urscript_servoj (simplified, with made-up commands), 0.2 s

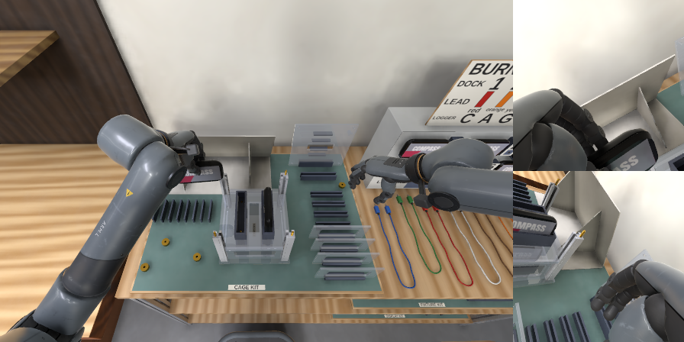R joints 69 104 -101 132 71 -18 11, 465 -292 260, 1 0 -100, 77 64 0, 50, tips 17 14 124, 27 80 124, 6 81 125, -16 80 121. L joints 9 26 -21 133 16 -90 43, 506 142 324, 2 -20 -98, -100 0 -2, 16, tips 17 -30 124, 25 -62 124, 6 -61 124, -14 -59 121. Torso joints 887. Base. Head -1 52. Camera 126 -1 776, 62 -1 -78, -1 -100 0
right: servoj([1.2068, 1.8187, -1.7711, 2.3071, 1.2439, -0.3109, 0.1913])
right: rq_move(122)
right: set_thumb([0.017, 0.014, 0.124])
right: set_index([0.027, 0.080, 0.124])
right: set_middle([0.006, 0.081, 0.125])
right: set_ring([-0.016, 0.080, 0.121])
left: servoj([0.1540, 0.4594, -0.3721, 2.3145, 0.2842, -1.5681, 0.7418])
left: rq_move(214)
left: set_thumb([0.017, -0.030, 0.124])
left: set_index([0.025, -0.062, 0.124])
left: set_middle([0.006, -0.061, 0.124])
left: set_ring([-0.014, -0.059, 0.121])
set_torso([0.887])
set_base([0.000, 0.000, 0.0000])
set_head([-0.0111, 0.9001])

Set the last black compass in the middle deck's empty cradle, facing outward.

right: servoj([1.2065, 1.8191, -1.7711, 2.3077, 1.2430, -0.3108, 0.1917])
right: rq_move(123)
right: set_thumb([0.017, 0.013, 0.124])
right: set_ring([-0.016, 0.081, 0.121])
left: servoj([0.1940, 0.4812, -0.3419, 2.3180, 0.4699, -1.5513, 0.5828])
left: rq_move(253)
left: set_thumb([0.019, -0.052, 0.116])
left: set_index([0.024, -0.051, 0.120])
left: set_middle([0.006, -0.054, 0.121])
left: set_ring([-0.014, -0.056, 0.119])
set_base([0.000, 0.000, 0.0001])
